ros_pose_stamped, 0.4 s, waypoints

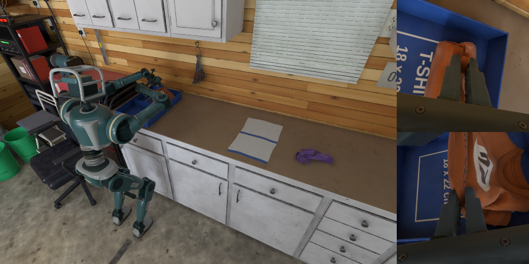R 600 7 135, 75 14 -65, 10 -99 -10, 8. L 734 10 139, 56 -27 -78, -2 -95 31, 7. Base. Camera -586 -1109 984, 67 40 -63, 48 -88 -5
right_pose: {position: {x: 0.5995, y: 0.0071, z: 0.1351}, orientation: {x: -0.907, y: -0.027, z: -0.415, w: 0.066}}
right_gripper: {position: 0.0078}
left_pose: {position: {x: 0.7345, y: 0.0097, z: 0.1388}, orientation: {x: 0.943, y: 0.035, z: 0.292, w: 0.153}}
left_gripper: {position: 0.0075}
base: {forward: 0.0000, left: 0.0000, turn_left: 0.000}

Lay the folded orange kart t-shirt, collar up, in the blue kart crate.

right_pose: {position: {x: 0.6125, y: 0.0945, z: 0.0753}, orientation: {x: -0.921, y: -0.029, z: -0.381, w: 0.081}}
right_gripper: {position: 0.0055}
left_pose: {position: {x: 0.7488, y: 0.0915, z: 0.0782}, orientation: {x: 0.957, y: 0.059, z: 0.265, w: 0.104}}
left_gripper: {position: 0.0043}
base: {forward: 0.0000, left: -0.0001, turn_left: 0.000}
